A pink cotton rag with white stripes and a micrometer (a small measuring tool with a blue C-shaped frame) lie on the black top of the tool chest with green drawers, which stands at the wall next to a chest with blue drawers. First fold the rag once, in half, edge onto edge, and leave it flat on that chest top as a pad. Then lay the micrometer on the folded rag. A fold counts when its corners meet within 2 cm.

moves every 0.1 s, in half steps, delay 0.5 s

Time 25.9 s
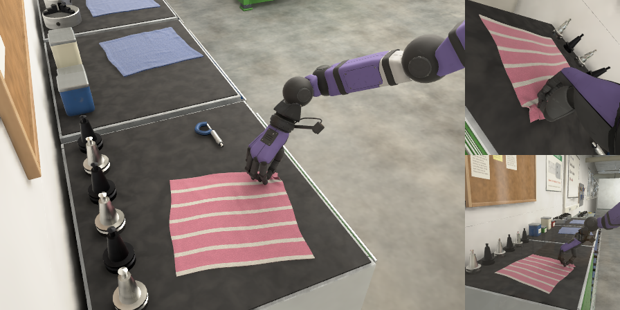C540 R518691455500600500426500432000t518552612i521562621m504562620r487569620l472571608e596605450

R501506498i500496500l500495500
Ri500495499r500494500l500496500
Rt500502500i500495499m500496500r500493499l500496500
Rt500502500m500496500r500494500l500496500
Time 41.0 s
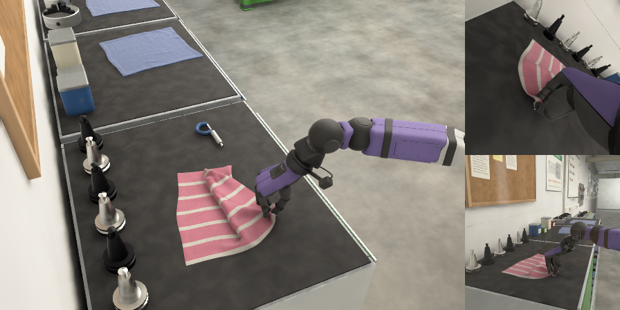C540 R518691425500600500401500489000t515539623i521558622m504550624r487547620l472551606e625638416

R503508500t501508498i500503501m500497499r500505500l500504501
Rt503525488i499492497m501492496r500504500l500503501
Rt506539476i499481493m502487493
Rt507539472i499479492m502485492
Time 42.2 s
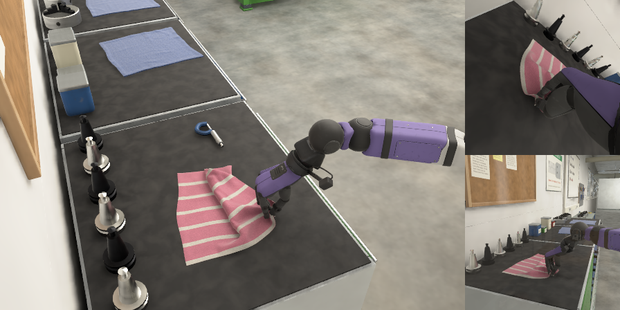C540 R518691425499600500401499489000t518546620i521560622m504547622r487550620l472552607e625638416

hold
R497490495
R489474491
R476452485500498500500
R466442478500496500500r500499500l500499500
R454442468500490500500
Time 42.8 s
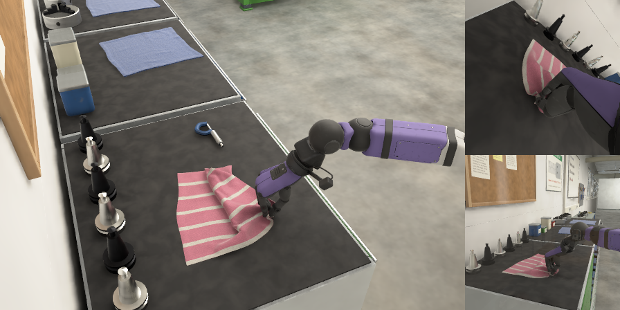C540 R518691425500600500401500489000t519548619i518561622m504545622r487549620l472551607e625639416

R444450454500482500500
R439460448500476500500
R439466445498474499500
R445472453498476499500
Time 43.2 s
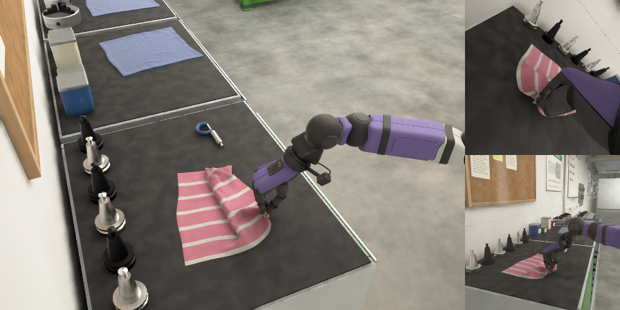C540 R514683422500600500401500487000t519549619i518562622m504544621r487549620l472551606e621637417

R455476461500480500500
R476488476500488500500i502474490
Rt504534474
Rm500499499
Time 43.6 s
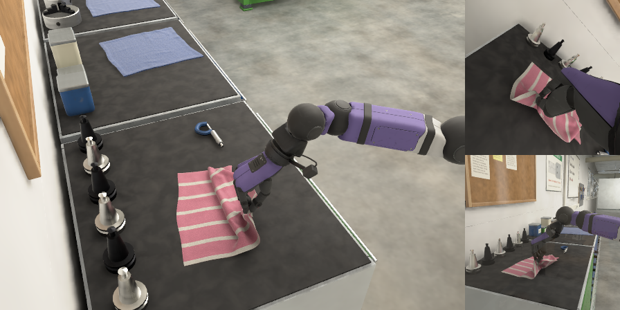C540 R503675412500600500404500473000t519549619i518562622m504543621r487548620l472551606e607631418

hold
hold
R500500500
hold
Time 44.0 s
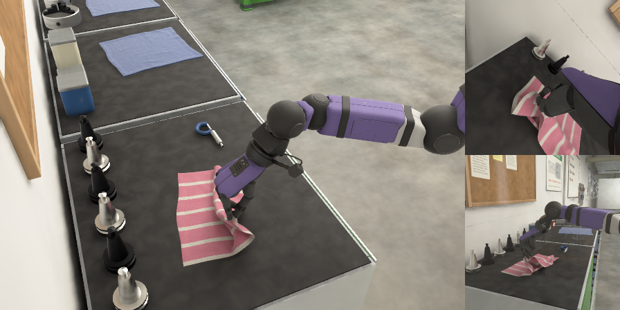C540 R496672407500600500407500464000t520550619i521563623m506535616r487548620l472551606e599627418

hold
R478510492500496500500
R458522485500492500500
R443526480500492500500
R448530481500492500500
R453538481499492502500
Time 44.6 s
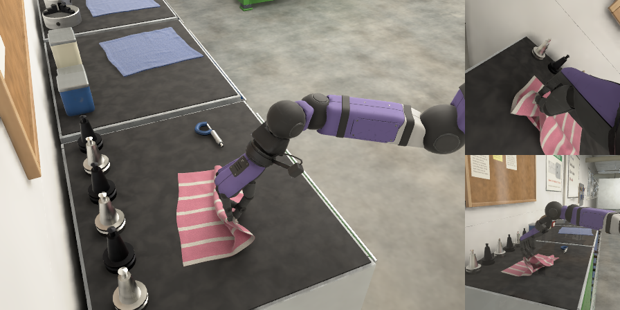C540 R497672407500600500407500464000t521551619i521564623m505535615r487548620l472551606e599627418

R459544480500492503500
R466548481502492501500
R473544485502492501500
R484528491
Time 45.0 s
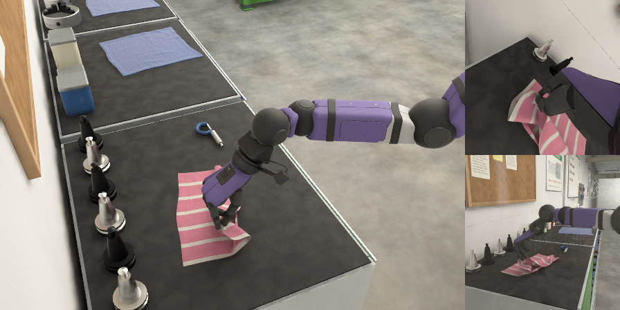C540 R487677404501600500409501459000t521551619i521564623m505535615r487548620l472551606e590621418

hold
hold
hold
hold
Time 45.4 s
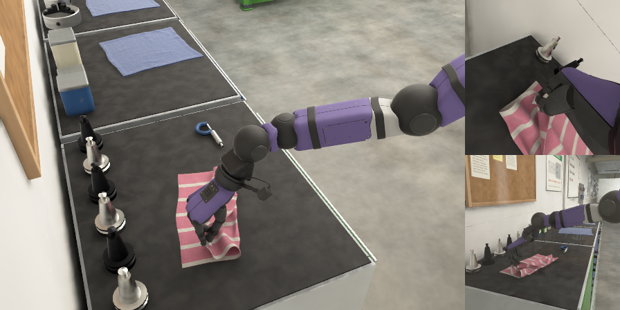C540 R480686400500600500411500454000t521551619i521564623m505535615r487548620l472551606e580611416

Rt501528478i499476491m500504502r500502500l499502501
Rt497507493i499490497m499519506r500509501l498511502
Rt493478503i498507500m498532508r499526502l499523501
Rt494466504i496513500m499532505r500528501l500522500
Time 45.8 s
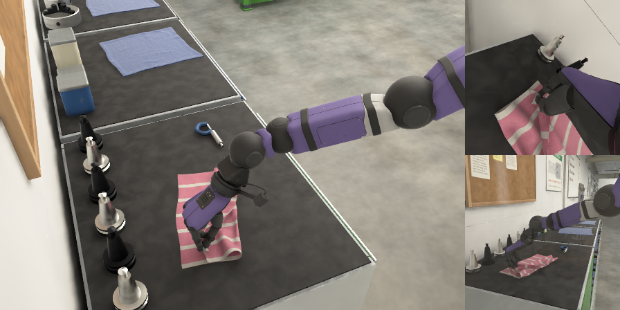C540 R479687400500600500411500453000t521551619i521564623m505535615r487548620l472551606e579609416

Rt497464504i498516500m501526501r501517498
Rt499482501i499509500m501519499r501507498l502508499
Rt500495500i499502500m501510499
Ri500499500m500503500l501503499
hold
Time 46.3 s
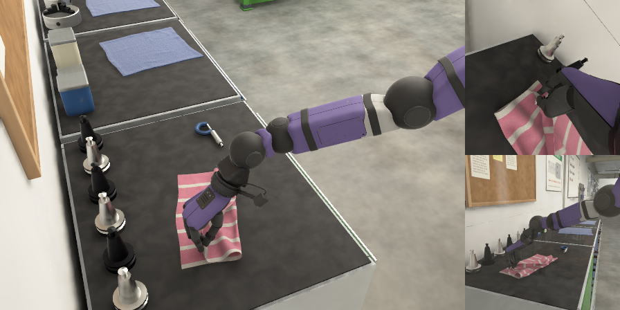C540 R479687400500600500411500454005t517542619i522566623m504559623r486566622l470567608e579610416

Ri500499500m500498501
hold
Rm500498500
hold
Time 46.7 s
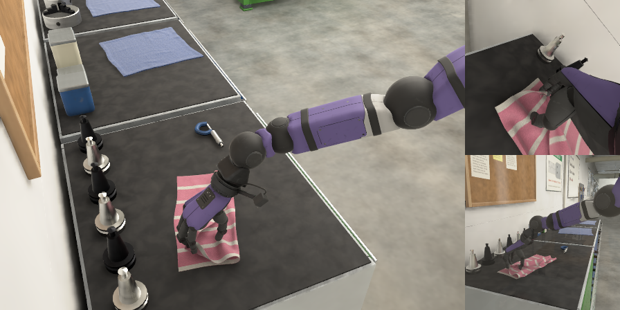C540 R479687400500600500411500454047t515517622i521578623m504581622r487578620l472578607e579610416

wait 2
Rt500505500i500495500m500496500r500494500l500495501
hold
Rm500496500r500494500l500495501
Rt500504500i500496500m500496500r500494500l500495500
Ri500496500m500496500r500494500
Rt500504500i500496500m500496500r500494500l500496500
Rt500504500i500496500m500496500r500494500l500494500
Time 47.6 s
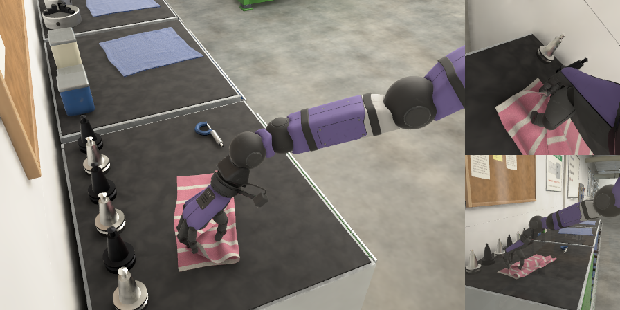C540 R479687400500600500411500454040t515520622i521574623m504576623r487575620l472577607e579610416

Rt500504500i500496500m500496500r500494500
Rt500504500i500495500m500496500r500494500l500495500
Rt500504500i500495500m500496500r500494500l500495500
Rt500505500i500495499m500496500r500494500l500495500
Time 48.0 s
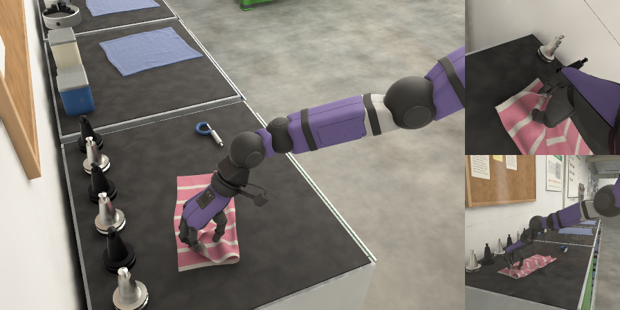C540 R479687400500600500411500454031t515524622i521569623m504571623r487567620l472570608e579610416

Rt500505500i500495499m500496500r500494500l500495500
Rt500505500m500496500r500494500l500495500
Rt500505500i500499500m500496500r500494499l500495499
Rt500505500m500496500r500494499l501495499
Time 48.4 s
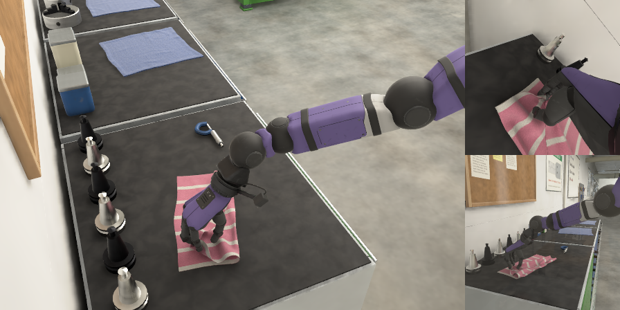C540 R479687400500600500411500454021t515529622i521564623m504566623r487560620l472564608e579610416

Rt500505500m500496500
Rt499505500i500496499m500496500l500499500
Rt499505500m500496500
Rt500505500i500496499m500495500
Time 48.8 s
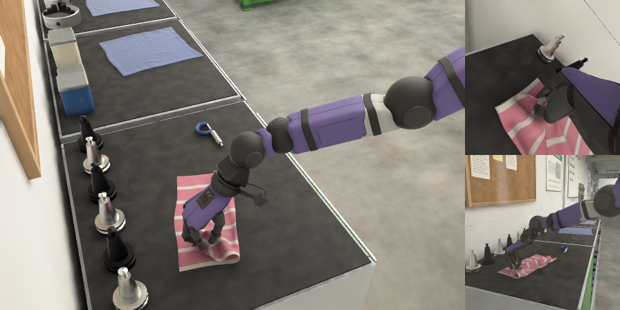C540 R479687400500600500411500454010t515535622i521559622m504561623r487552620l472558608e579610416

Rt500505500m500495500l500496499
Rt500506499m500495500
Ri500497499m500495500
Rt500505499
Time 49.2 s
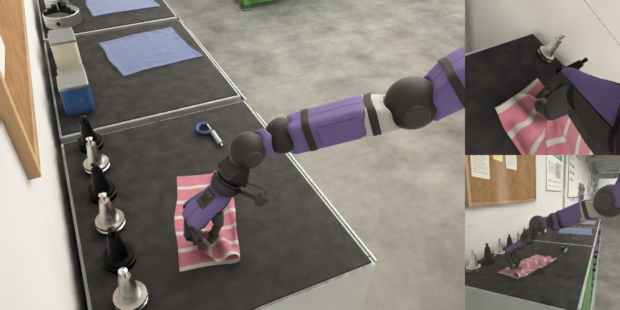C540 R479687400500600500411500454001t515541622i521557622m504556623r487547619l472554607e579610416

Rm500496499
Ri500502501
hold
Rt500504498i500506501r500502500l500501500
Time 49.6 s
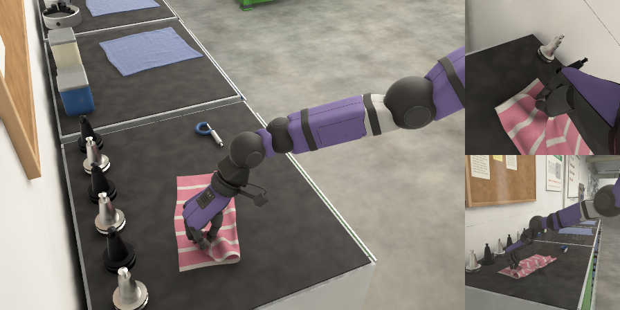C540 R479688400500600500411500454000t515543623i521557622m504552624r487547619l472551606e579610416

Rt502521490i499495498m501492496
Rt505536478i499484495m502487493
Rt508543467i499476491m502484491
Rt507540468m502488492
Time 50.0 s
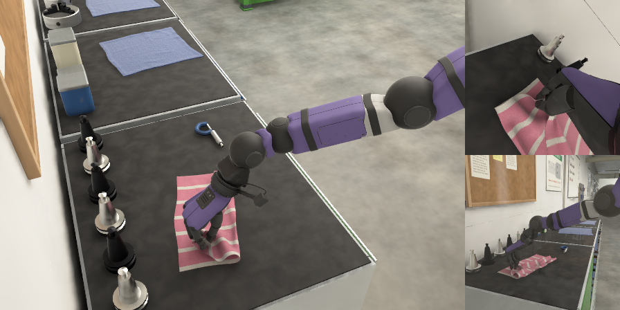C540 R479687400500600500411500454000t515544623i521558622m504550624r487547619l472550606e579610416

Rt508538469m502491494
Rt509537470
Rm501493496
hold
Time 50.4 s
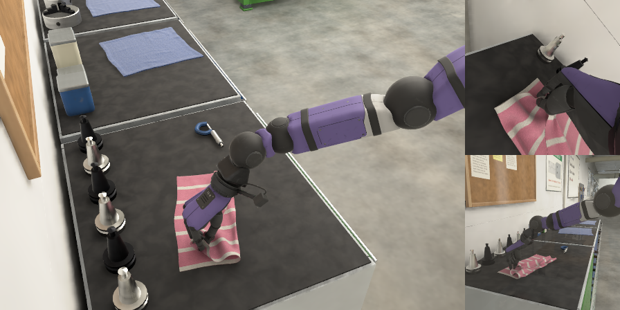C540 R479687400500600500411500454000t515551621i522562623m504545622r487549619l472551606e579610416

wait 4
R507488498
R515474495
R528460492
R531452492
R536448494500504500500
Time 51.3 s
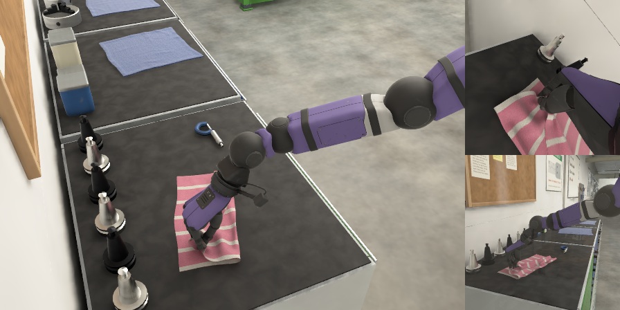C540 R479687400500600500411500454000t514552620i518563623m505541620r487549619l472551606e579610416

R541452496498510499500
R548456496498516499500
R548460499498520499500
R548462499500520500500
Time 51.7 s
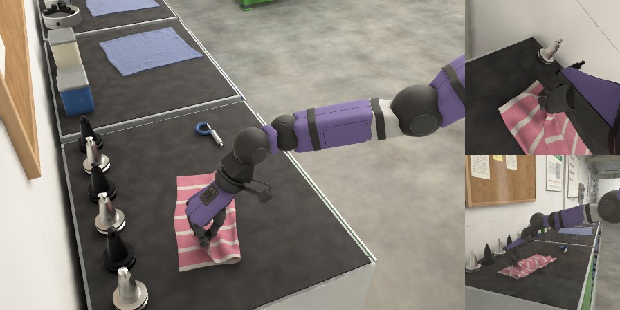C540 R483682399500600500411500454000t514552620i518563623m505541620r487549619l472551606e586617416

R543466500500518500500
R527480499
hold
hold
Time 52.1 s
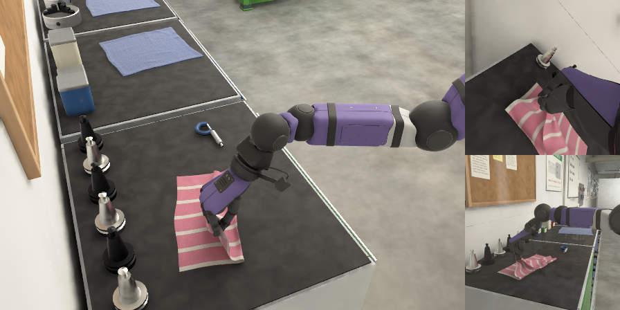C540 R491672398500600500408499461000t514552620i518563623m505541620r487549619l472551606e596626415

hold
hold
R513508503
R524518505
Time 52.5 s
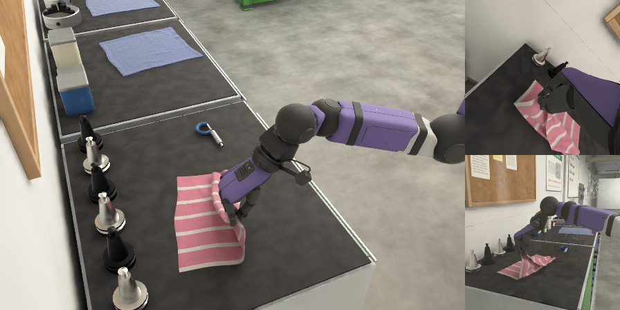C540 R499666398499600500404499470000t514552620i518563623m505541620r487549619l472551606e602629414

R524532505
R511534502
R503524500
hold
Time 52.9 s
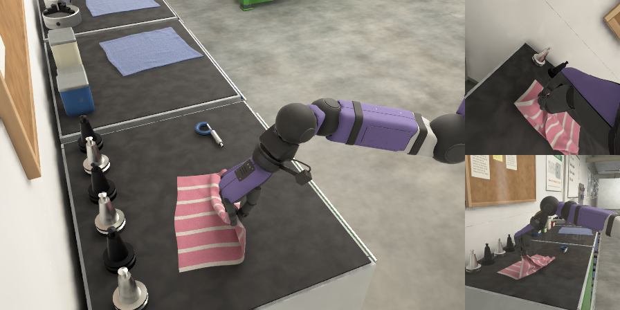C540 R499667398499600500405499470000t514552620i518563623m505541620r487549619l472551606e603629414

hold
hold
hold
R477506499501498498500
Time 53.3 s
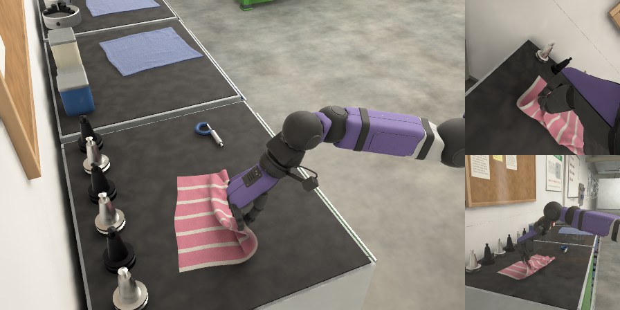C540 R502673399500600500405500470000t514552620i518563623m505541620r487549619l472551606e607632413

R454514495501494498500
R440520493500492500500
R444528494500492500500
R451536495500492500500
R456540493502492501500
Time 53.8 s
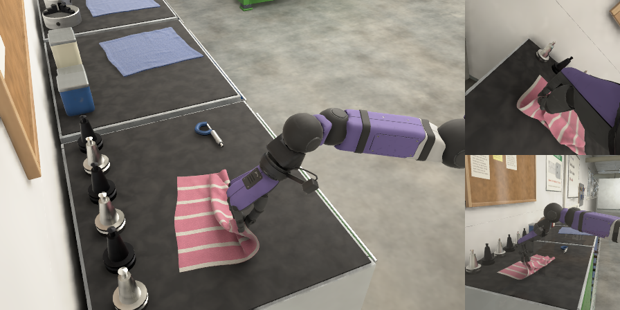C540 R502673399500600500405500470000t514552620i518563623m505541620r487549619l472551606e606631413

R467548495502494501500
R476548498
R489532501
R496514502
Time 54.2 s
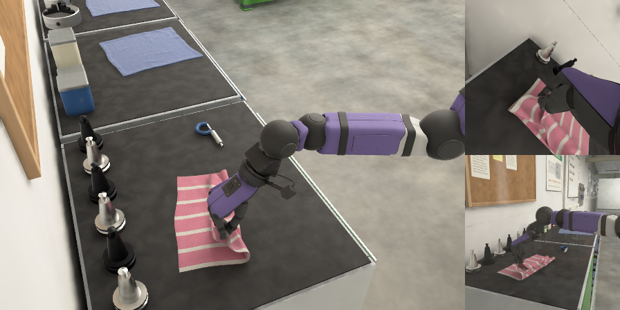C540 R490679397501600500407501464000t514552620i518563623m505541620r487549619l472551606e595624413

R500502500
hold
hold
hold
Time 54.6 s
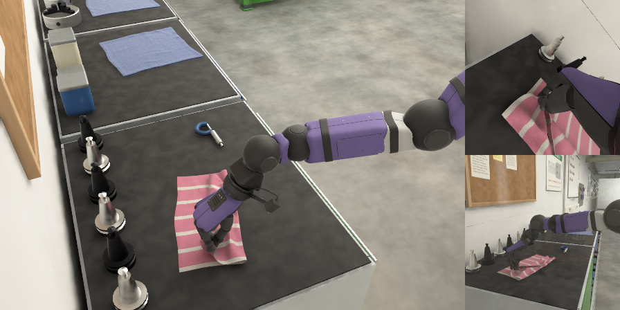C540 R485687397501600501408501462000t514552620i518563623m505541620r487549619l472551606e588619413

hold
hold
hold
hold
hold
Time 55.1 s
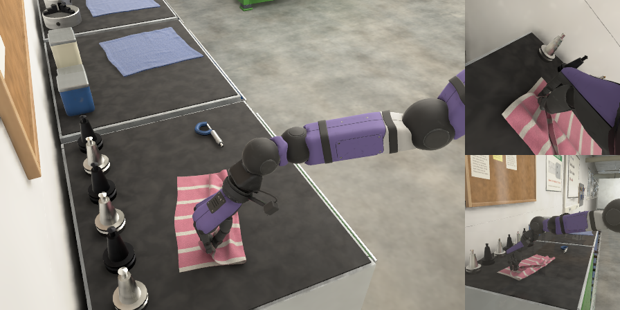C540 R484687397500600501408500462000t514552620i518563623m505541620r487549619l472551606e588620413

Rl501498500
Rt507528479i502478493m500499498r500503501l501501501
Rt503503495i502492498m499513502r500508500l499511502
Rt501477501i501506500m498523503r500517501l499519502
Rt500471502i499508500m499522503r500517500l500516501
Rt499469503i499509500m500521503l501507500
Rt499487501i500504500m501512501r500506499l501505500
Rt500498500m501506500
Ri500499500m501502500
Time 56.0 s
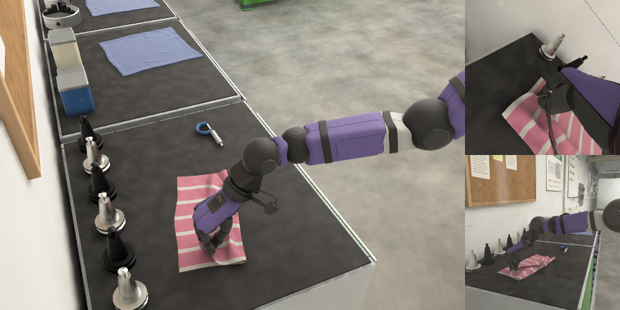C540 R485687397500600501408500462000t516550618i522563623m504549620r487558620l471561608e588620413

hold
Rm500499500l500501500
hold
hold
